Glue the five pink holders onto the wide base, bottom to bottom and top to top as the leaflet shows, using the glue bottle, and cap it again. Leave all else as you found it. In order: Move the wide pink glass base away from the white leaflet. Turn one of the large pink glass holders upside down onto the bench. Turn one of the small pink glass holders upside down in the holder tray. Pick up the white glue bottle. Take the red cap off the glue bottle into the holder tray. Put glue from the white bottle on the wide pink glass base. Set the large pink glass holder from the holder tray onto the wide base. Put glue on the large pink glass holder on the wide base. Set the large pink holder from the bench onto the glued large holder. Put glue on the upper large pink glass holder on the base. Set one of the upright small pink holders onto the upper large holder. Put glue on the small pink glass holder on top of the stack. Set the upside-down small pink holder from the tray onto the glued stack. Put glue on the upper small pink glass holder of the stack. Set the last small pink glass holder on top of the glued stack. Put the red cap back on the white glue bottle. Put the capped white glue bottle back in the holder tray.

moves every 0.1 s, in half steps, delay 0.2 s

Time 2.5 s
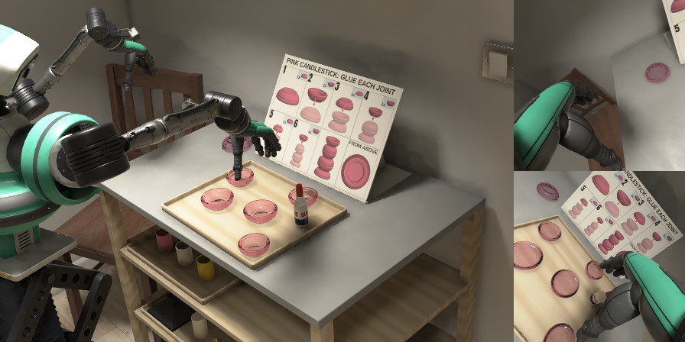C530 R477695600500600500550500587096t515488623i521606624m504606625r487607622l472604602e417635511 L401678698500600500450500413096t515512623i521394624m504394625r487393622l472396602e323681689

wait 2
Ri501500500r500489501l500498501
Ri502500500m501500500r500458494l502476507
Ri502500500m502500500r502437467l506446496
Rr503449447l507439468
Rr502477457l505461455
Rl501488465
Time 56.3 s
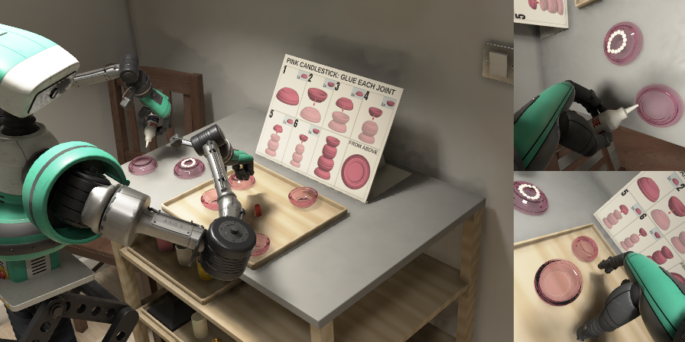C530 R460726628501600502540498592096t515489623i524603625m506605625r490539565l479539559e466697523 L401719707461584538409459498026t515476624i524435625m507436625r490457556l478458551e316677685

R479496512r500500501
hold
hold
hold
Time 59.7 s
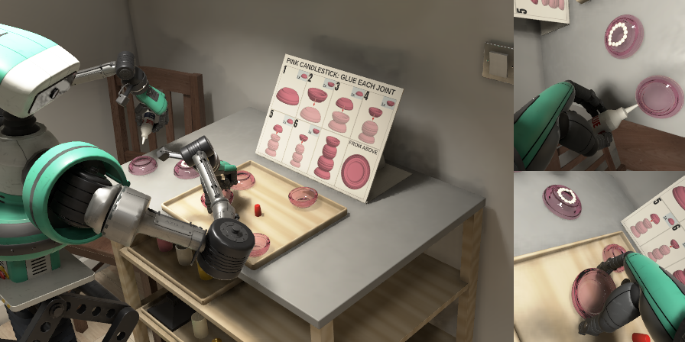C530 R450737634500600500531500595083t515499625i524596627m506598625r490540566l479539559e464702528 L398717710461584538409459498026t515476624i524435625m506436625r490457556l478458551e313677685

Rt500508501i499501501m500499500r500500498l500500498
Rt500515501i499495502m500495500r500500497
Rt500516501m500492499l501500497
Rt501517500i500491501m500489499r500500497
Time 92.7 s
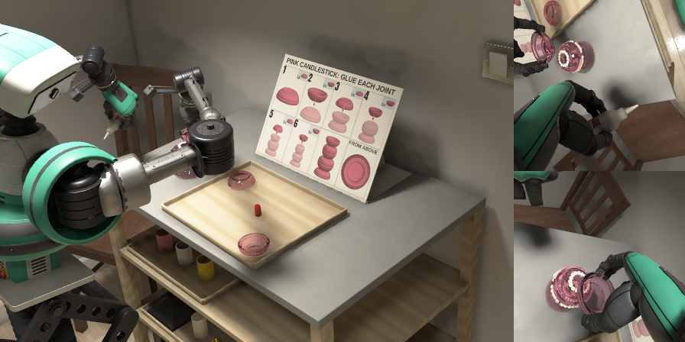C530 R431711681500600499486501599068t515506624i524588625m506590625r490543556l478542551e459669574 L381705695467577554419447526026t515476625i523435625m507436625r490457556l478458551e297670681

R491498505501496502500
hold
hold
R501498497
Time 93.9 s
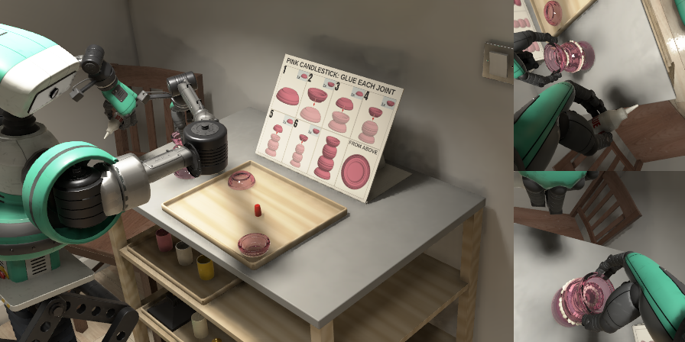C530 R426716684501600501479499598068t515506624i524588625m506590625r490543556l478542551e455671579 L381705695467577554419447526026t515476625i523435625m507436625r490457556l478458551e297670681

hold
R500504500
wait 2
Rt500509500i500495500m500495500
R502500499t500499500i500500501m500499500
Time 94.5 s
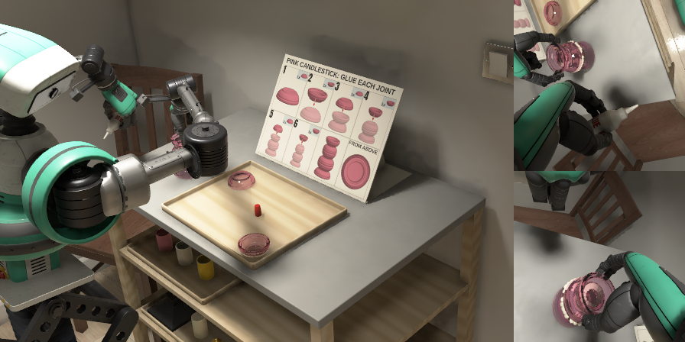C530 R426717684501600501479499598069t515506624i524589625m506591625r490543556l478542551e455672579 L381705695467577554419447526026t515476625i523435625m507436625r490457556l478458551e297670681

Ri500501500m500501500
R501500497t500499500i500502500m500502500
Rt500498500i500502500m500502500
R499498498t500497500i500503500m500503500
R499494498t500491500i500507500m500508500r500498504l501499503 Li499510497
R500488500t500490500i500509500m500510500r500499504l500499503
R500478500t500492500m500506500r500498507l501498506
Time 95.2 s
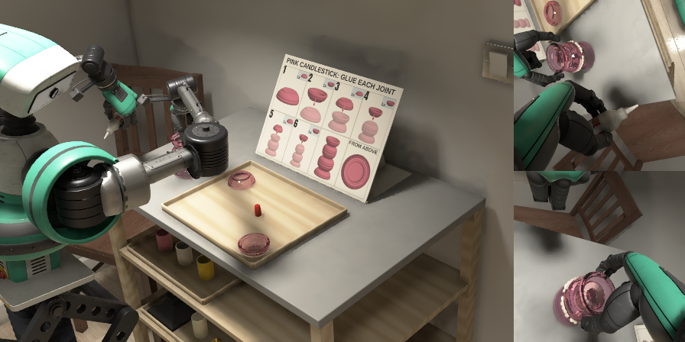C530 R426717683501600501479499598076t515502624i524592626m506594625r490543556l478542551e455672578 L381705695467577554419447526026t515476625i523435625m507436625r490457556l478458551e297670681

R501464497m500501500r500500504
R509438491500502500500r500500503l500500503
R522416483500506500500r500500502l500500502e513458486 L502498499
R543412471500510500500r500500502e521454472 L517494497505500497500
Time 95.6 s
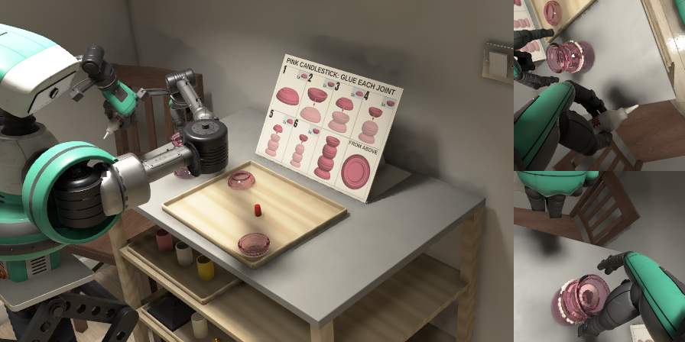C530 R427709683501600501479499598094t515493624i524601625m506601625r490541563l478539557e456669578 L381705695467577554419447526026t515476625i524435625m507436625r490457556l478458551e297670681

R564420459500512500500 L539490496511500491500
R583444449498516501500r500499501l501500501 L569484496518502487500
R593476441498518501500r500499501 L592478496524500482500
R593510441498518501500 L605474496528500480500e584504519
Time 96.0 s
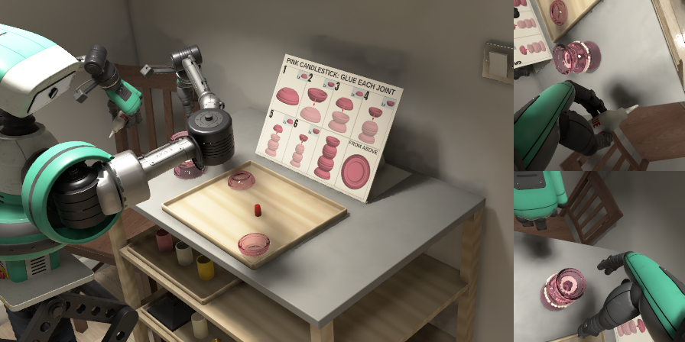C530 R437694676501600501486499599094t515493624i524601625m506601625r490541565l478539559e459662573 L386704695470575558417449523026t515476625i524435625m507436625r490457556l478458551e300671682

R588538444498516501500r500500501 L608474497529500479500e584500515
R570568454498512501500 L606476498529502479500
R554590465498510501500e517536453 L604478497528502477500
R538608474498508501500e511540466 L602478498528500477500
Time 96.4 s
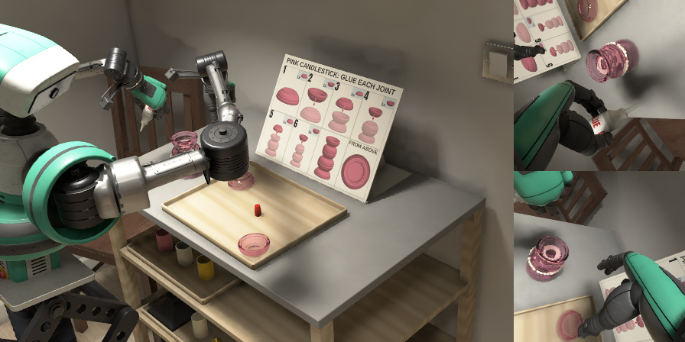C530 R457700663501600501500499600094t515493624i524601625m506601625r490540566l479539559e468666556 L411698695481565574410458513026t515477625i524435625m507436625r490457556l478458551e321672686

R529606482500506500500e506542474 L598478498528500477500
R520588487500504500500e503534485 L590488497528502480500
R513564490 L577504498522502483500
R506532494 L546518500515502489500
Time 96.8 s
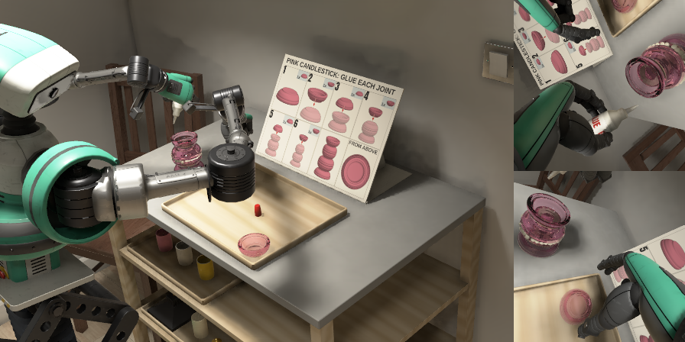C530 R464721659500600500504500600094t515493624i524601625m506601625r490540566l479539559e470674551 L431694695489552585405470506026t515477625i524435625m507436625r490457556l478458551e337673685

L516524500
L499516503
hold
hold
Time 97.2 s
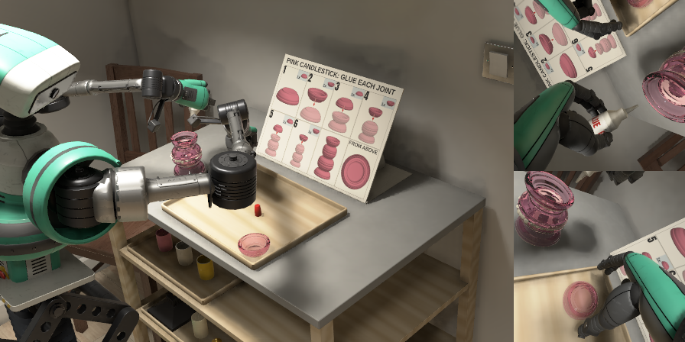C530 R465725658500600500505500600094t515493624i524601625m506601625r490540566l479539559e470676550 L437697695492547588404474505026t515477625i524435625m507436625r490457556l478458551e341676684

hold
R501520502 L500510500
R499540503 L500520500
R499558503 L500522500
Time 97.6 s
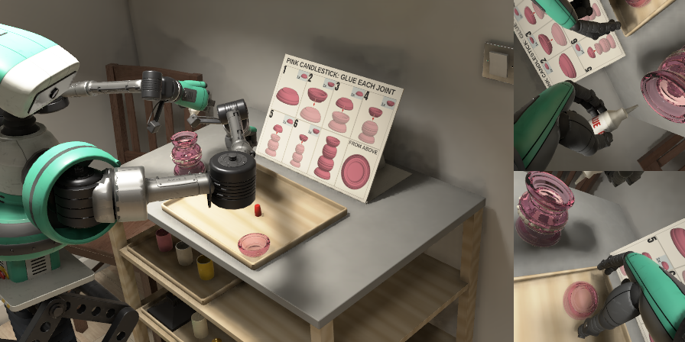C530 R465725658500600500505500600094t515493624i524601625m506601625r490540566l479539559e470676550 L437698695492546588404474505026t515477625i524435625m507436625r490457556l478458551e340676684

R499558503 L502514499
R500544500 L507506492
R502522499 L512502484
R502506499 L514500472
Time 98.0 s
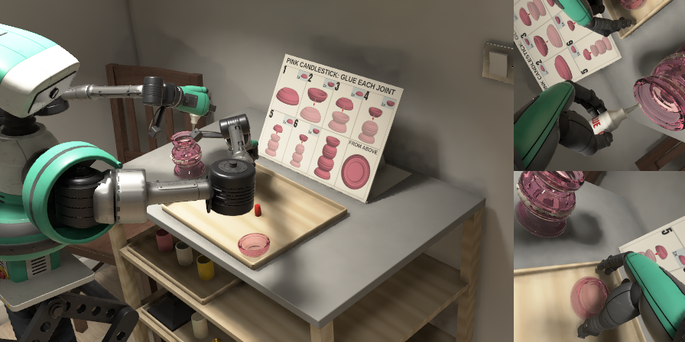C530 R465737659500600500505500600094t515493624i524601625m506601625r490540566l479539559e469680551 L438702695492547588404474505026t515477625i524435625m507436625r490457556l478458551e340677684

L513500463
L508500461
L498500464
L490500466e506496499
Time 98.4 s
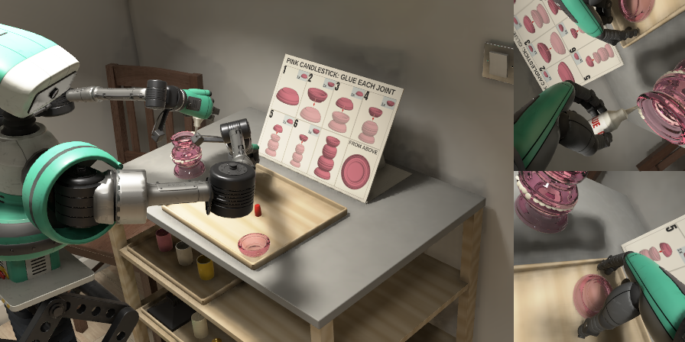C530 R465739659500600500505500600094t515493624i524601625m506601625r490540566l479539559e468682551 L440702689492546588404474505026t514476625i524436625m507436625r490457556l478458551e345678683

L485500469
L477498476
L472500479
L469500485t504479494
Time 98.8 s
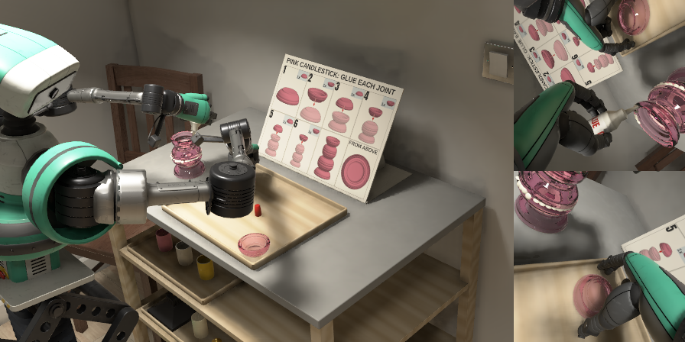C530 R465739659500600500505500600094t515493624i524601625m506601625r490540566l479539559e468682551 L438702683493546588404474505026t514476625i524436625m507436625r490457556l478458551e346678682

L466500492
L466498501
L466500510
L469498515
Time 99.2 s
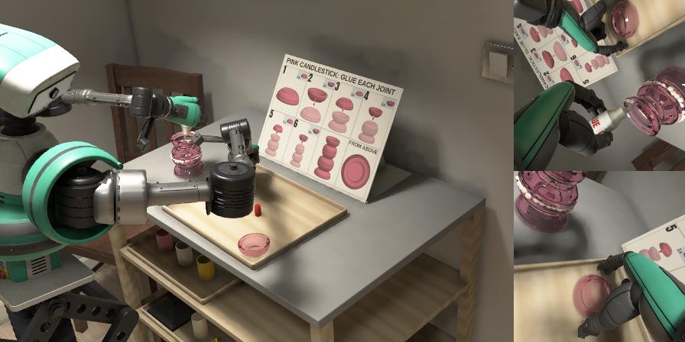C530 R465739659500600500505500600094t515493624i524601625m506601625r490540566l479539559e468682551 L431702680493547588403474505026t516476624i524435625m507436625r490457556l478458551e341678684

L472498520
L476498527t500481495
L483498530
L491498533
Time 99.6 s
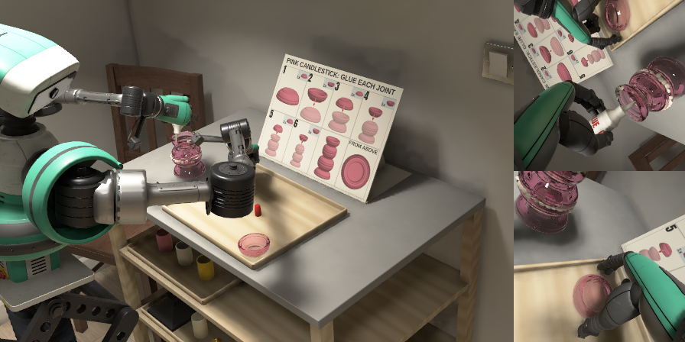C530 R465739659500600500505500600094t515493624i524601625m506601625r490540566l479539559e468682551 L425701684492547588404474505026t516476624i524435625m507435625r490457556l478458551e333678685

L498500533
L504500532
L510500531
L517498527e507490501
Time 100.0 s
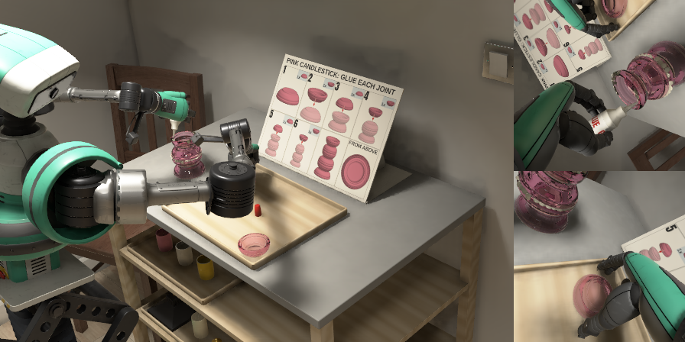C530 R465739659500600500505500600094t515493624i524601625m506601625r490540566l479539559e468682551 L424701691492547588404474505026t516476624i524435625m507435625r490457556l478458551e329678686

L523498524
L529498518
L532500512
L532498505
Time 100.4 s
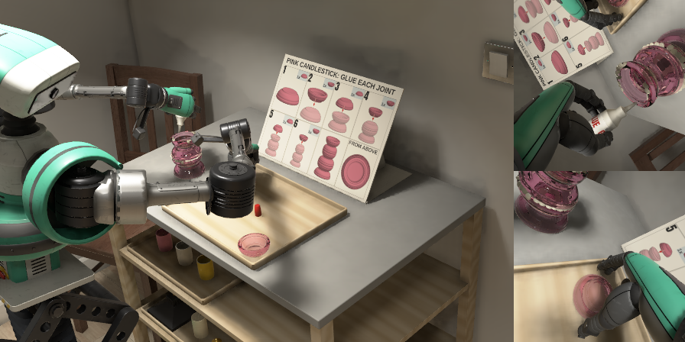C530 R465739659500600500505500600094t515493624i524601625m506601625r490540566l479539559e468682551 L428701696492547588404474505026t516476624i524435625m507435625r490457556l478458551e331676686

L532498496
L533498489
L530498483
L522486486
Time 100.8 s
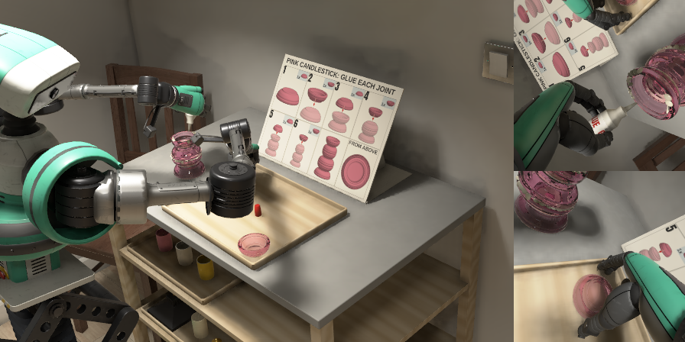C530 R465739659500600500505500600094t515493624i524601625m506601625r490540566l479539559e468682551 L435701697492547588404474505026t516476624i524435625m507435625r490457556l478458551e337677685

L511476491
L504480495t500481495
hold
hold
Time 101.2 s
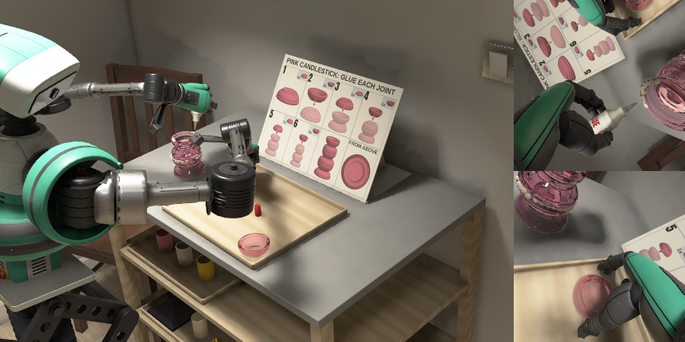C530 R465739659500600500505500600094t515493624i524601625m506601625r490540566l479539559e468682551 L439698694492547588404474505026t516476624i524435625m507435625r490457556l478458551e342676684

hold
L488506511
L477512520
L481516515
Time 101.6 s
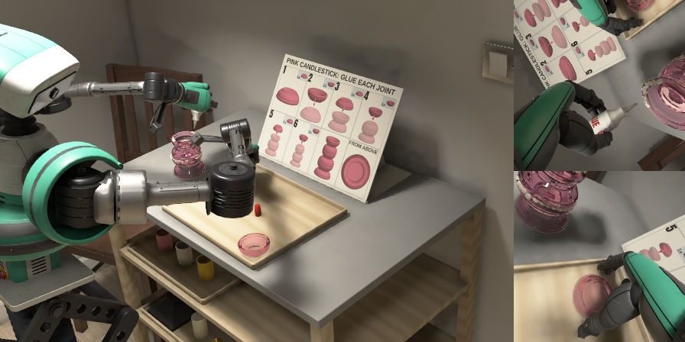C530 R465739659500600500505500600094t515493624i524601625m506601625r490540566l479539559e468682551 L438699695492547588404474505026t515476624i524435625m507435625r490457556l478458551e341676684

L490514506
L490510503
L483504507
L473500506
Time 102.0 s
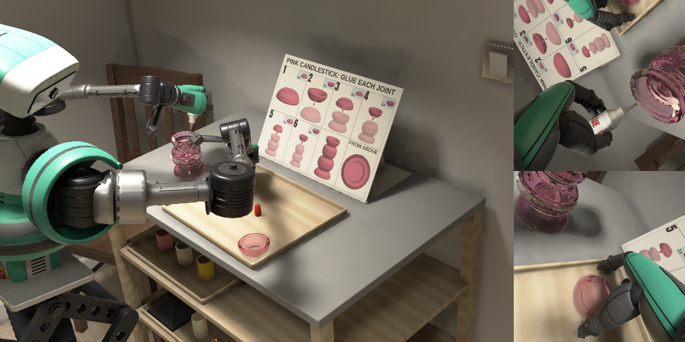C530 R465739659500600500505500600094t515493624i524601625m506601625r490540566l479539559e468682551 L435702697492546588404474505026t515476624i524435625m507435625r490457556l478458551e337678685

L465498503
L464498497
L469498490
L474498482
